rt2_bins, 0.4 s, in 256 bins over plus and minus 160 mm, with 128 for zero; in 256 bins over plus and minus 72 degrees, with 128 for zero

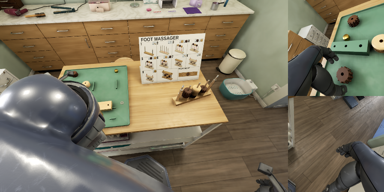R 276 -328 939, -17 12 -98, 80 -56 -21, 96, tips 15 -12 123, 21 106 124, 4 106 125, -13 107 122, -28 104 102. L 164 666 924, 0 -1 -100, -18 -98 1, 66, tips 15 -6 124, 24 -87 125, 6 -87 125, -10 -40 66, -22 -39 60. Base. Head 33 56. Camera 91 41 1497, 47 31 -83, 55 -83 0

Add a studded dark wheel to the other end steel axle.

0 128 128 128 128 128 128 0 128 128 128 128 128 128 128 128 128 128 128 128 128 128 128 127 128 116 128 128 128 92 128 124 128 128 129 128 128 129 127 128 128 128 129 128 127 128 128 128 128 128
